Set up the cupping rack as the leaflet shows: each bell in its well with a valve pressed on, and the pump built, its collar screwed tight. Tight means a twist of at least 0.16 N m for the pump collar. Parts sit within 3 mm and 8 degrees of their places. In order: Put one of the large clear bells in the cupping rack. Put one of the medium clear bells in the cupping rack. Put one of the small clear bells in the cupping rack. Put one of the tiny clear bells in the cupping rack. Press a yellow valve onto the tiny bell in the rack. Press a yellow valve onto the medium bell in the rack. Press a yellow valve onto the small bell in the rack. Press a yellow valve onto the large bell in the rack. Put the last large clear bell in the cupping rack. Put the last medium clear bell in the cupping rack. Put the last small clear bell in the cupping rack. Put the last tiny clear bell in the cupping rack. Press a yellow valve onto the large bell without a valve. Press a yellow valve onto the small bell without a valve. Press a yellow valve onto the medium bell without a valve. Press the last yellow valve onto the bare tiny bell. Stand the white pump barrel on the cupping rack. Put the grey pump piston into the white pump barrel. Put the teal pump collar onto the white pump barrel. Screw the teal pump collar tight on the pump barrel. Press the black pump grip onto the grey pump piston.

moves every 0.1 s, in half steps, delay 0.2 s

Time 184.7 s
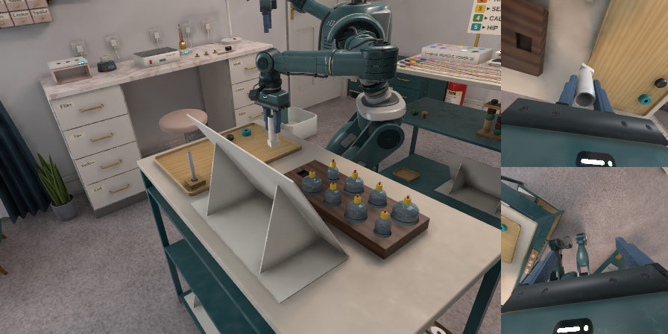C530 R519559661500600499517501599110e564536712 L515608493499600503434497575029e583551457

L555500415499482499500e577478513
L552502420500484500500e569484516
L546508426500486500500
L529522449
L515534475
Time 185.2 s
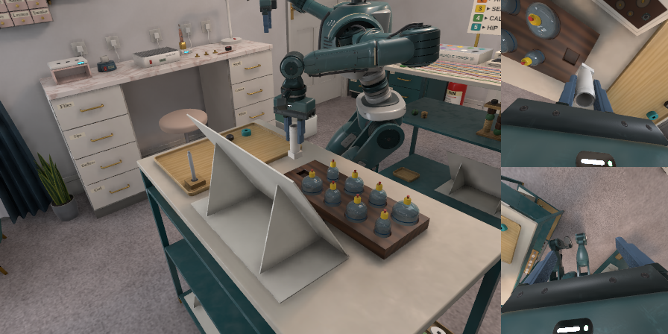C530 R519559661500600499517501599110e564536712 L530608470499600503423497563029e604545460

L505524493
L501508499
hold
hold
L497504500
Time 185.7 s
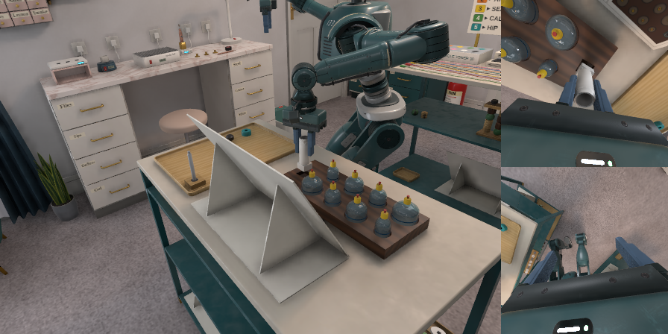C530 R519559661500600499517501599110e564536712 L533613465499600503421498562029e605545461

L497508500500498500500
L499516501
L499522501
L499522501
L500520500
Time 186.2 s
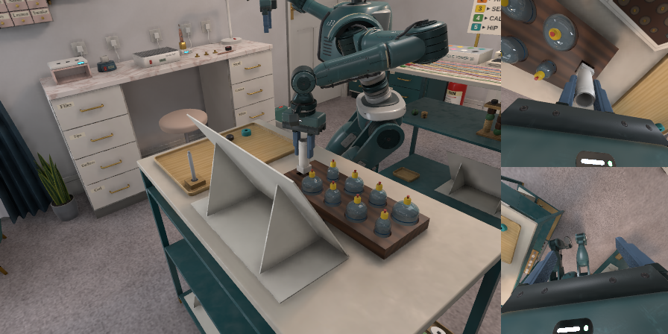C530 R519559661500600499517501599110e564536712 L532617465499600503421498561029e604545460

L503520500
L501518499
L501510499
L500504500
hold
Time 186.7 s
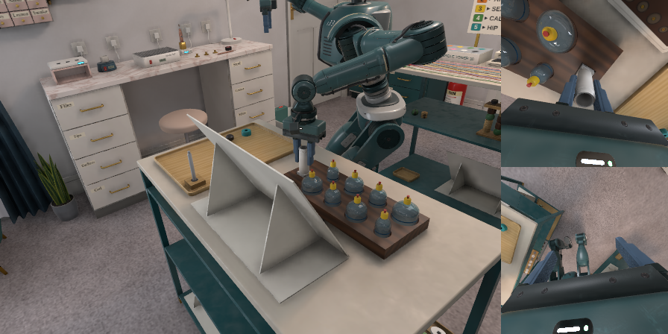C530 R519559661500600499517501599110e564536712 L532621465499600503421498561029e603545460

hold
L500504500500500500515
L500504500500500500511
hold
hold
L501498501
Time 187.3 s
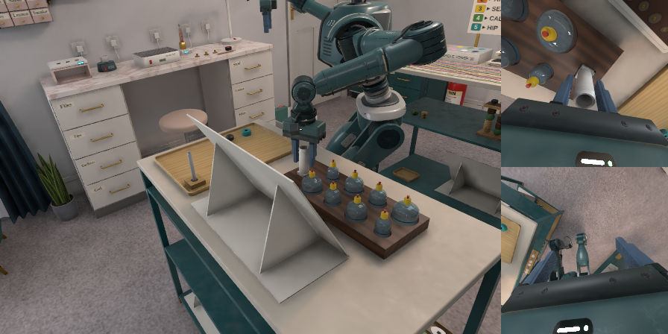C530 R519559661500600499517501599110e564536712 L532622465499600503421498561040e603545460

L500496500
L500478500
L501450499
L497424500e514504503
L489406502
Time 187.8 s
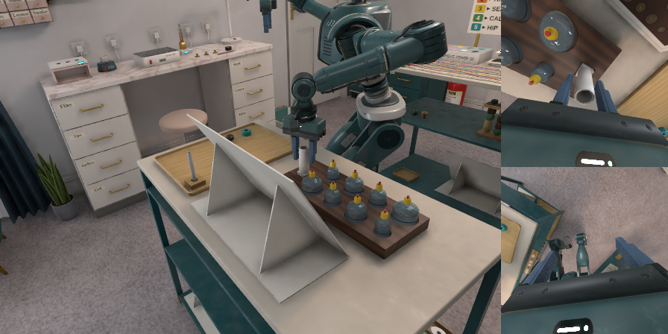C530 R519559661500600499517501599110e564536712 L533616465499600502421498561040e604544460

L470408503
L442424505497498500500
L416450506496494501500
L399474506496492504500
L389488507496490504500
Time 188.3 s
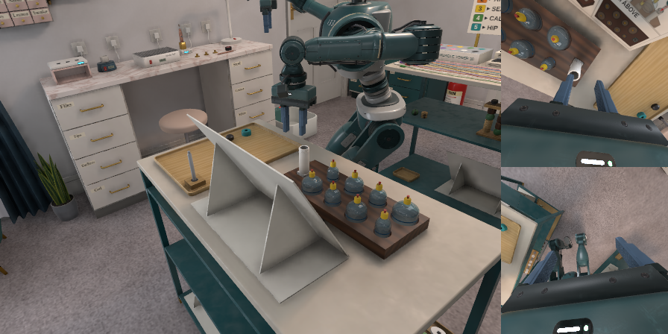C530 R519559661500600499517501599110e564536712 L518594466498600500419498559040e595546458

L385496508494490503500
L382500508493490504500
L385502508491490505500
L389504509491488505500
L389506512493490507500
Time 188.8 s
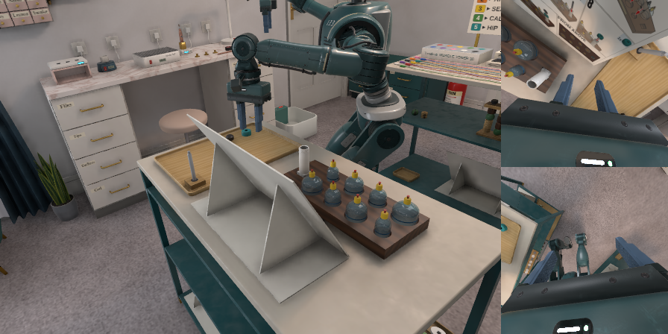C530 R519559661500600499517501599110e564536712 L490593468495600495414498552040e563557459

L392506515493490504500e397518548
L393504517493490504500e403508557
L392510515491492505500
L396526514493494504500
L416542509496494504500
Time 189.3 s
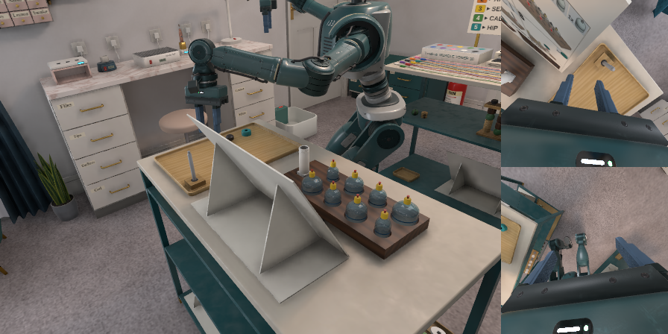C530 R519559661500600499517501599110e564536712 L460595472493599489410498543040e534562474

L449554501
L479548495497500503500
L493524495
hold
hold
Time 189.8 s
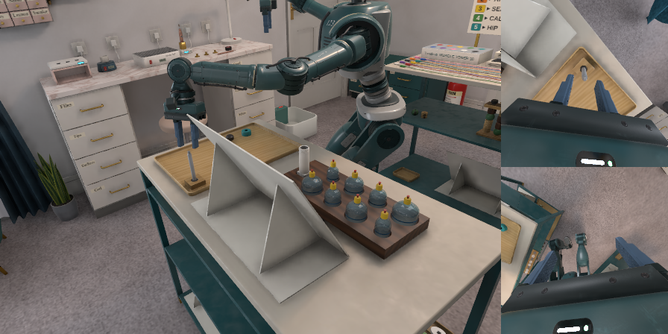C530 R519559661500600499517501599110e564536712 L448606473492599487409498541040e525564483

hold
L503522500
L504542502
L501546501
L499536499
L500522500
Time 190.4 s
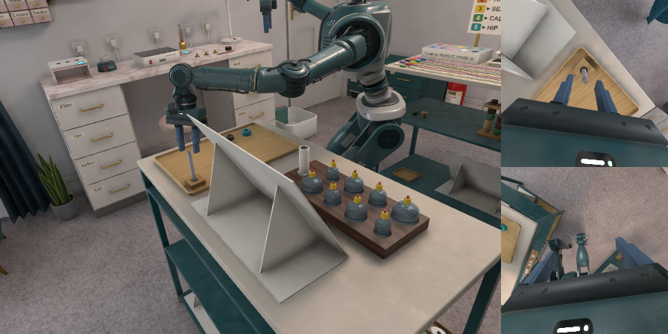C530 R519559661500600499517501599110e564536712 L448612473492599487409498541040e526567482

hold
hold
hold
L500500500500500500460
hold
hold
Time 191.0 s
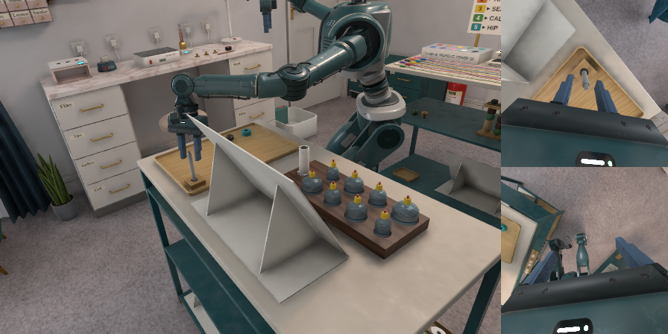C530 R519559661500600499517501599110e564536712 L448615473492599487409498541040e526568482

hold
hold
hold
hold
hold
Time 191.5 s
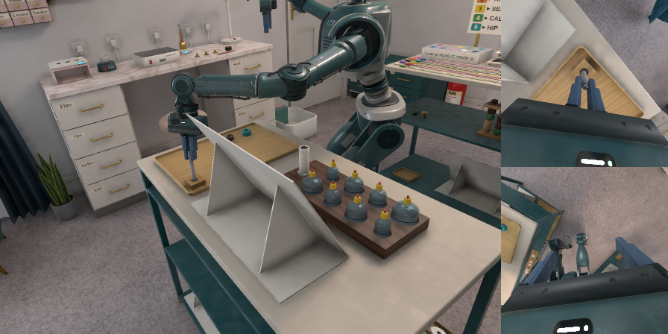C530 R519559661500600499517501599110e564536712 L448615473492599487409498541011e526568482

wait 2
L499490499
L499480499
L500472500
L501464501
L501446501
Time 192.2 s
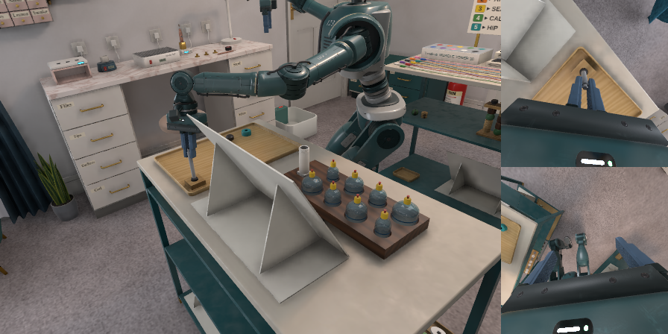C530 R519559661500600499517501599110e564536712 L448611473492599487409498541011e526567483

L506430500
L516414496
L531404493
L554408491
L572422493500502500500
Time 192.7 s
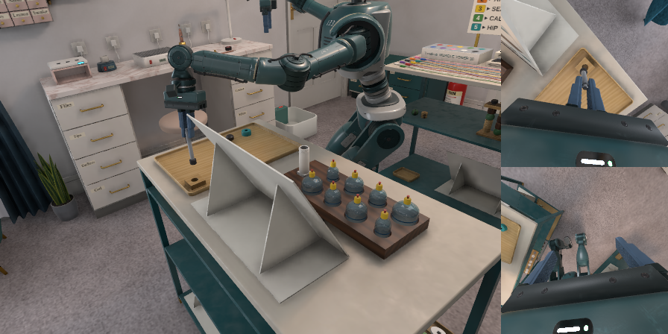C530 R519559661500600499517501599110e564536712 L452591473491599487409498541011e527559480

L587444494501508499500
L595464494500512497500
L602480490500514497500
L607490489501514499500
L609496489501512499500
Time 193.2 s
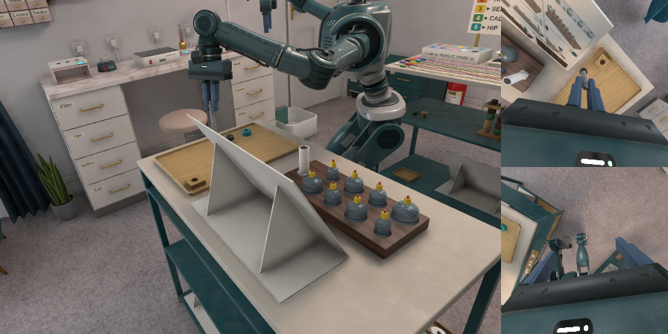C530 R519559661500600499517501599110e564536712 L479577470490599487413498550011e546557466

L609498489501512499500
L608500490501512499500
L609502492501512499500
L609502492503512497500
L609500492503510497500
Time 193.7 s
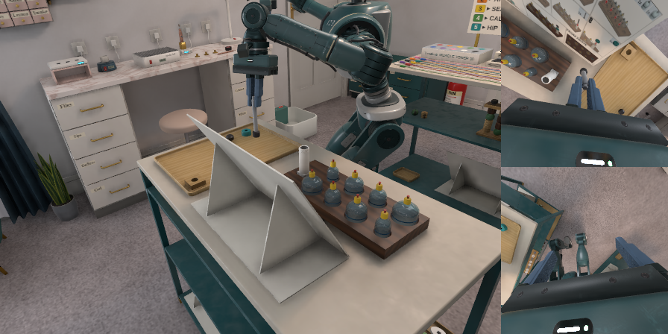C530 R519559661500600499517501599110e564536712 L506576467488599488419498558011e577553457

L605502490501508499500e627460520
L594506490500508500500e623444534
L564518496e585460531
L531532501501502499500e542490516
L510528502
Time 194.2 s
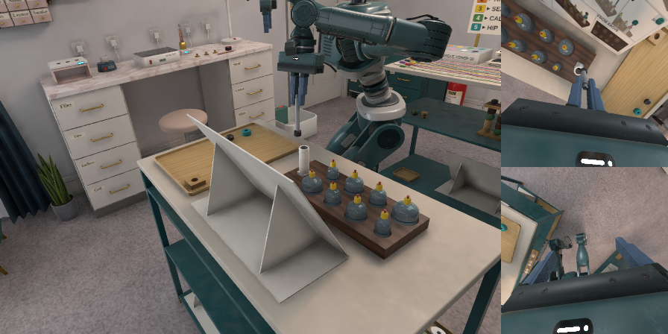C530 R519559661500600499517501599110e564536712 L531578465488599489423498564011e608543462

hold
hold
hold
L501504499
L503510500
L501520501
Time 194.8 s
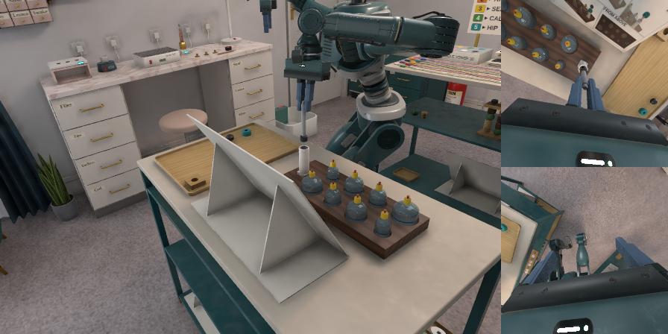C530 R519559661500600499517501599110e564536712 L533582465489599490423498564011e610543463

L500526500
L500528500
L501524501
L501514501
hold
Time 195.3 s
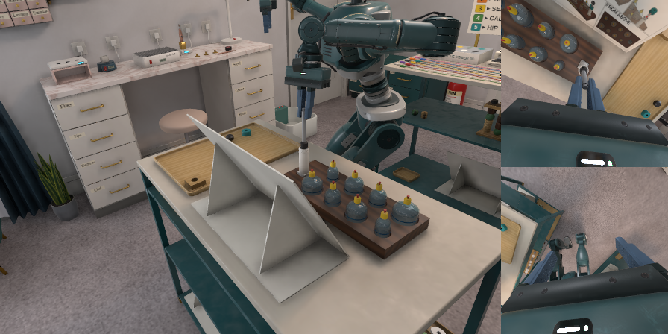C530 R519559661500600499517501599110e564536712 L533588465489599490423498564011e612543463

hold
hold
L499522501
L500546503
L500556500
L501554499
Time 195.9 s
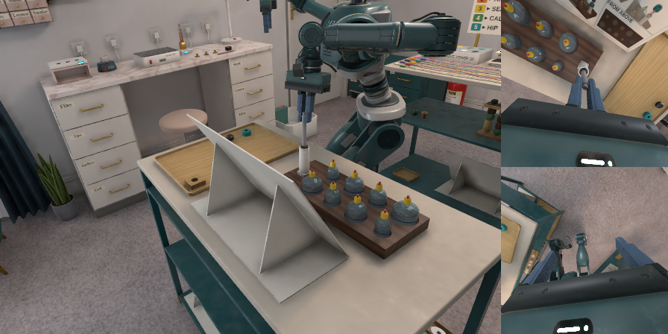C530 R519559661500600499517501599110e564536712 L533594466489599490423498564011e612543463

L501548499
L500538500e500508497
L501526501
L501518501
hold
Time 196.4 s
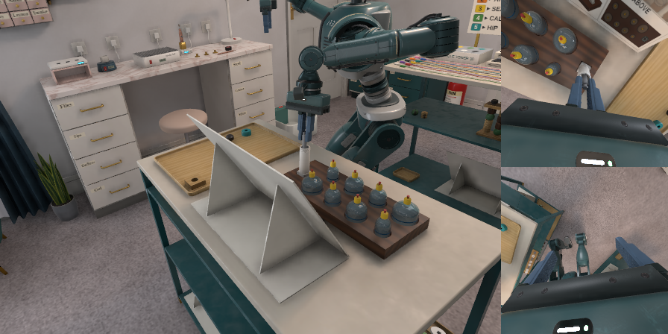C530 R519559661500600499517501599110e564536712 L533605466489599490423498564011e612544463

hold
hold
L501500499500500500540
L501500499500500500540
L500500500500500500540
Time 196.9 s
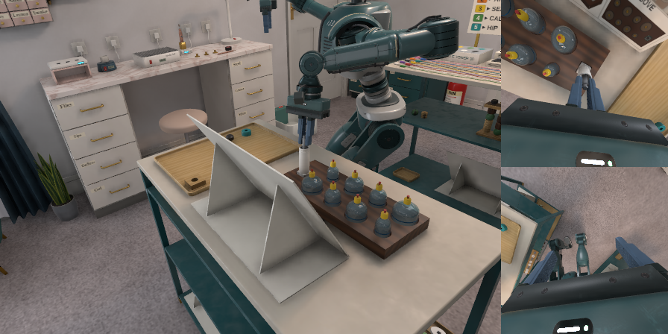C530 R519559661500600499517501599110e564536712 L533607466488599489423498564014e612544463

L499500501500500500536
hold
hold
hold
hold
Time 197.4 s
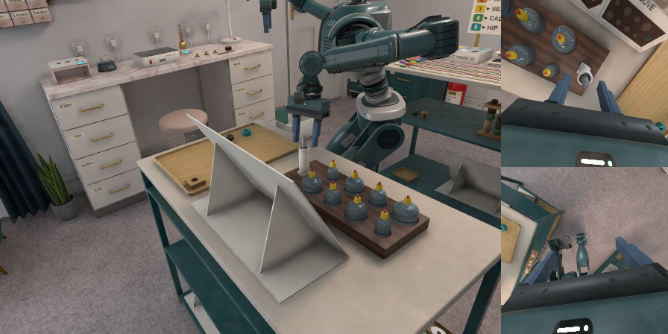C530 R519559661500600499517501599110e564536712 L533607466488599489423498564059e612544463

L501498499
L501496499
L503486500504500496500
L503472503510500491500
L504464504516500488500
L504462504518500487500
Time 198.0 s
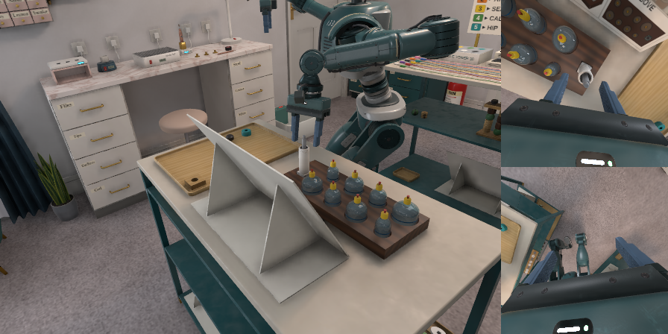C530 R519559661500600499517501599110e564536712 L534604466491599492423498564059e611544463

L495458518513502488500
L480452540507506493500
L466468564501510499500
L458504585500514500500
L452530593500516500500e419524482
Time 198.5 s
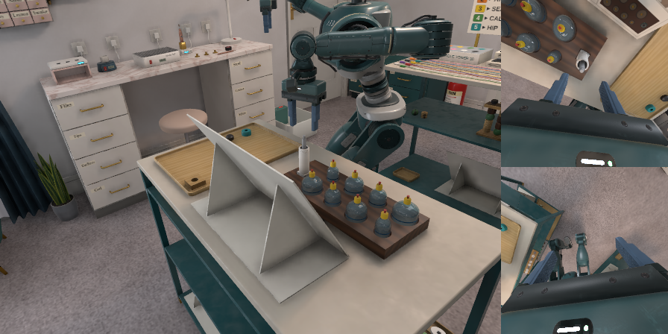C530 R519559661500600499517501599110e564536712 L531592472499600503425498566059e602544460

L449538593500518500500
L451538591500520500500
L455538590500520500500
L456538592501522501500
L456536592501522501500
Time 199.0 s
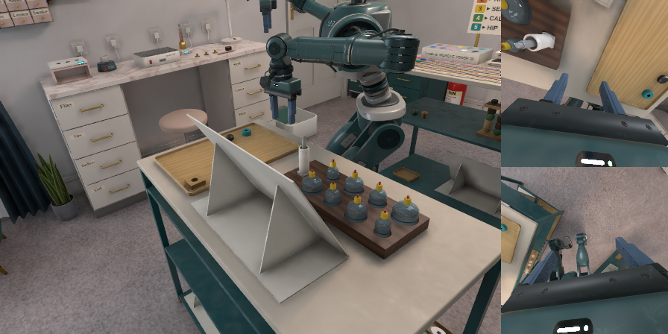C530 R519559661500600499517501599110e564536712 L518600497500600502438499578059e578552457

L455534593501522501500
L454534594500522500500
L454536594500522500500e395548548
L454540594501522501500e403542557
L453540597501522501500e410542561
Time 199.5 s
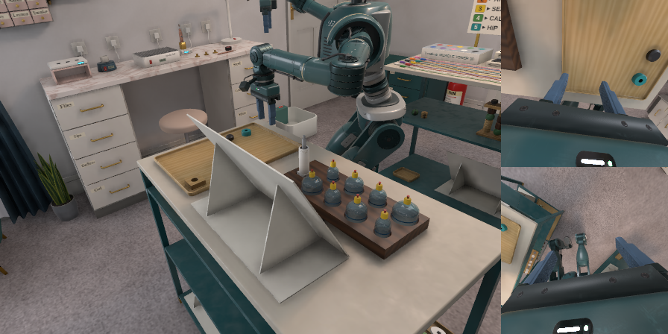C530 R519559661500600499517501599110e564536712 L506610522501600502455498589059e549565465

L455540596501520501500e416540569
L456538592501518501500
L457538589501516501500
L463540575500512500500
L474544554500508500500
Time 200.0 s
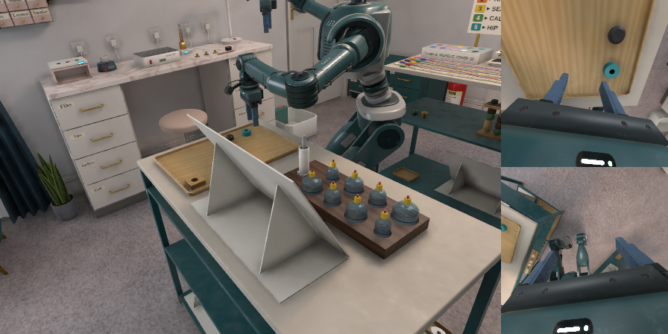C530 R519559661500600499517501599110e564536712 L493622550501600503474498597059e527576484

L485538530
hold
hold
hold
L500500500
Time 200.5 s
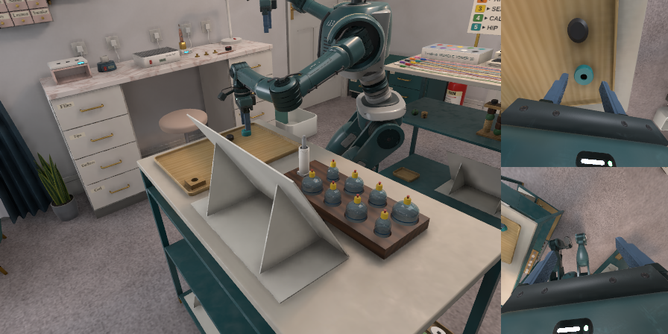C530 R519559661500600499517501599110e564536712 L489629558502600502478498597059e522580491

L500504500
L499516496
L497530494
L496532496
L497526500
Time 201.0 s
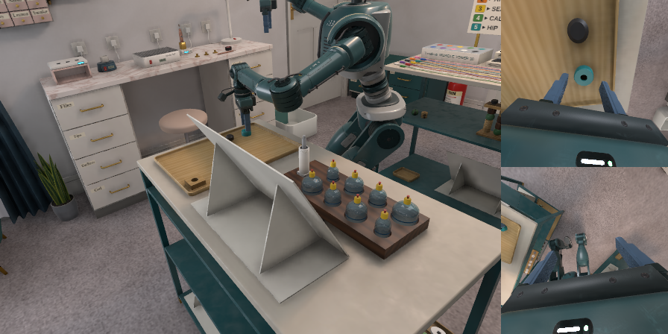C530 R519559661500600499517501599110e564536712 L489633557502600502478498597059e523581491

L500516500
hold
hold
hold
L500498500500500500468
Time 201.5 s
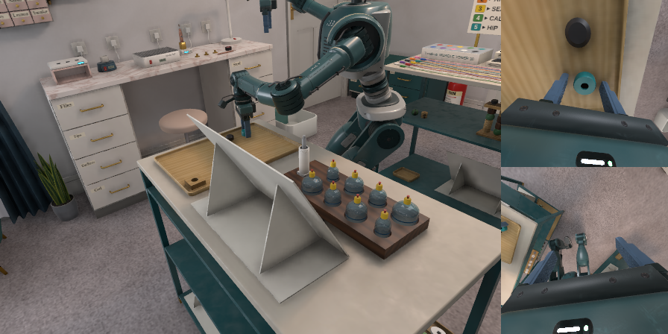C530 R519559661500600499517501599110e564536712 L489637557501600503478498597059e523582491

hold
hold
hold
hold
hold
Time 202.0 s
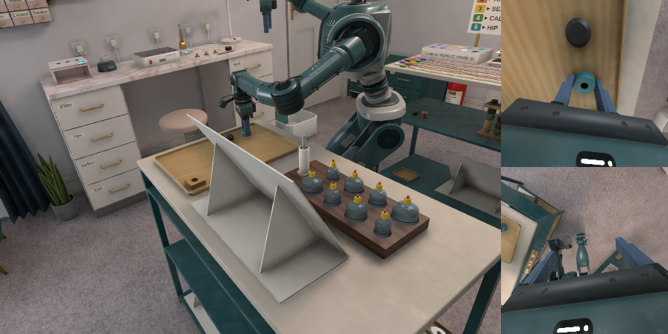C530 R519559661500600499517501599110e564536712 L489636557501600503478498597038e523582491

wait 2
L506472489
L512446478500498500500
L513452472500486500500
L511472471500472500500
L517482465500466500500
L521482461500466500500
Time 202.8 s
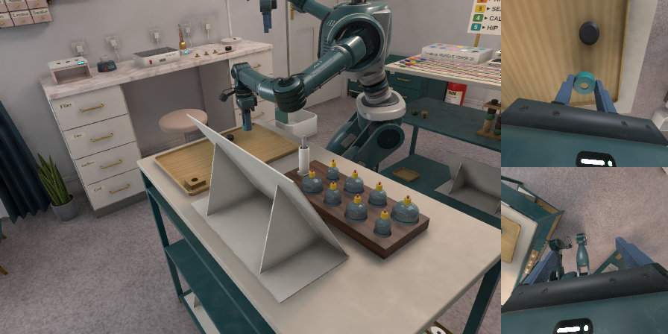C530 R519559661500600499517501599110e564536712 L491628553501600503470498596038e526578486

L524482459500464500500
L522482458500464500500
L519484458499464499500
L519484458499464499500
L517484460500464500500
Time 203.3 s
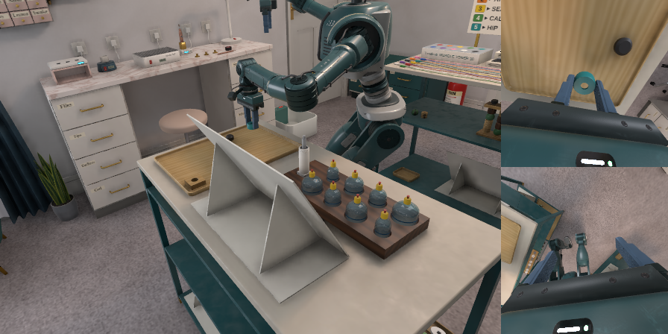C530 R519559661500600499517501599110e564536712 L496623542499600503440497580038e534574476

L517484463500464500500
L518486467500464500500
L517486468500464500500
L517486468500464500500
L517484468500464497500
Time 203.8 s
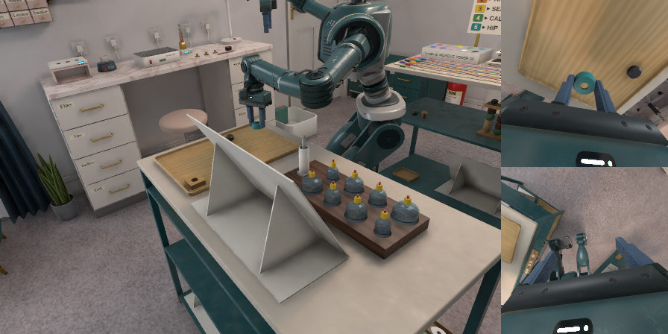C530 R519559661500600499517501599110e564536712 L500619533498600502416497555038e543570469

L517486468500464497500
L516486467500466500500
L514486468499464501500
L514486468500464500500
L514486468500464500500
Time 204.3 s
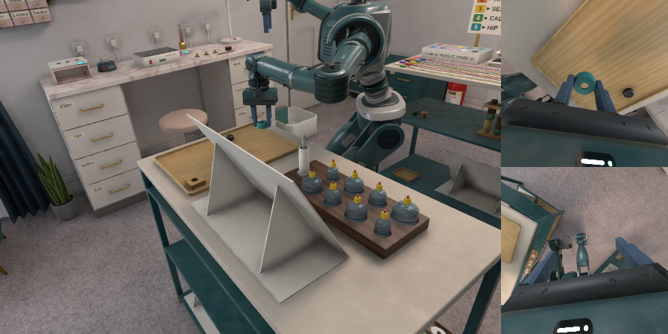C530 R519559661500600499517501599110e564536712 L504614524498600502403498524038e552565463

L515484470500464500500
L514484468500464500500
L513486467500466500500
L514486468500464500500
L515484470499464499500
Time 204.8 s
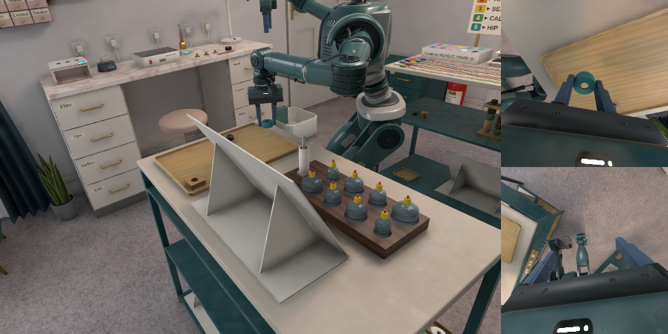C530 R519559661500600499517501599110e564536712 L507610515497600501401498489038e562559459

L517486471499464499500
L514486471500464500500
L514486468500464500500
L513486467500464500500
L514486468500464500500
